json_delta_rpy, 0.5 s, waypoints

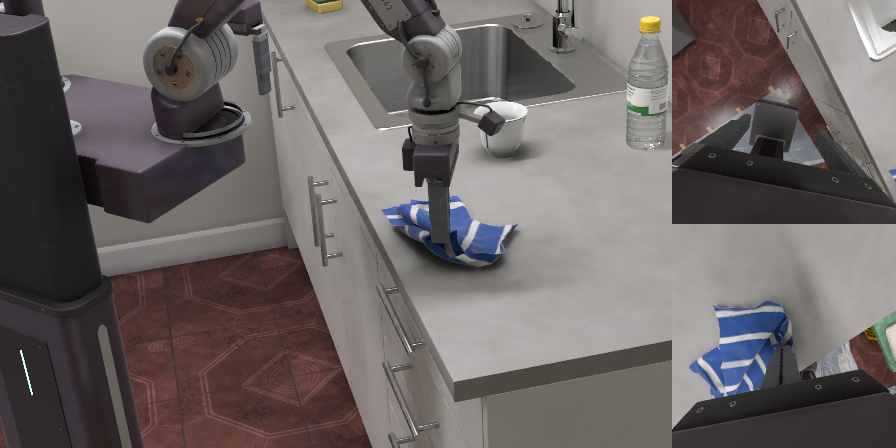R 131 -541 49, 0 0 -100, -93 -37 0, 2. L 343 -24 128, 0 0 -100, 0 -100 0, 110. Camera -1067 -1239 787, 72 53 -46, 55 -83 -9

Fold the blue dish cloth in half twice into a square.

{"right": {"position": {"x": -27.1, "y": -5.2, "z": -9.9}, "rotation": {"roll": -0.2, "pitch": 0.1, "yaw": -31.5}, "grip": 0.00}, "left": {"position": {"x": -0.1, "y": 0.4, "z": 0.0}, "rotation": {"roll": -0.1, "pitch": 0.0, "yaw": 0.0}}}
